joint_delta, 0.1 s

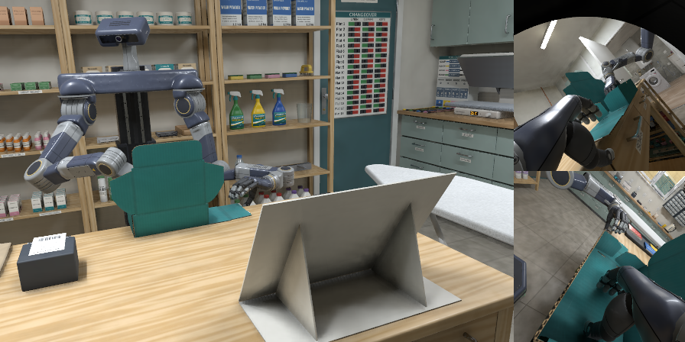R joints 28 54 -69 79 78 -75 -51, 481 -20 877, 1 1 -100, 0 100 1, 62, tips 16 7 124, 21 84 125, 5 84 125, -13 85 122, -27 87 109. L joints 46 24 -1 63 86 -114 -95, 433 276 876, 27 -72 -64, -23 60 -77, 60, tips 15 -9 124, 21 -85 126, 4 -84 125, -12 -85 121, -27 -87 109. Torso joints 579. Base. Camera 1773 -190 1347, -90 36 -25, 38 92 -3

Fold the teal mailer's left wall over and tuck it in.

R498494493490493504493498t499502500i500501500m500500500r500500500l500500500 L498500500500500502501499t500500500i500500500m500500500r500500500l500500500 B500500500
